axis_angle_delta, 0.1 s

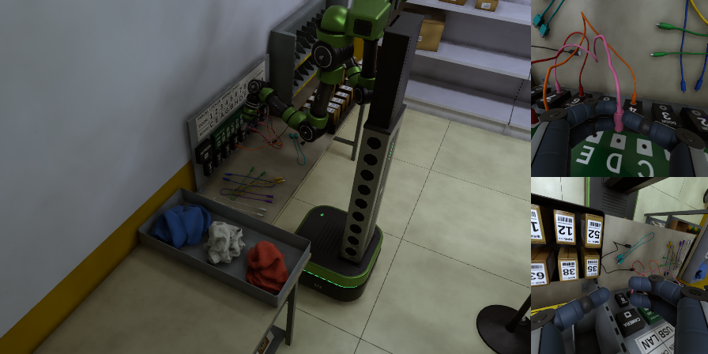R 301 -321 313, 10 46 -88, -24 87 43, 22, tips 0 -20 129, 12 19 131, -12 19 131. L 500 141 196, 16 -19 -97, 5 98 -18, 5, tips 0 11 128, 12 -11 130, -12 -11 130. Base. Camera -429 1687 1490, 35 -66 -67, -88 -48 1

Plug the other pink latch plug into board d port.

right position: 0.0 0.0 0.0; rotation: 0.04 -1.00 0.02 0.1; gripper: 2.3; thumb: 0.0 0.0 0.0; index: 0.0 0.0 0.0; middle: 0.0 0.0 0.0
left position: 2.2 0.0 -1.3; rotation: 0.58 0.69 -0.43 3.1; gripper: 0.0; thumb: 0.0 -1.1 -0.7; index: 0.0 0.9 -0.5; middle: 0.0 0.9 -0.5
base: 0.0 0.0 0.0
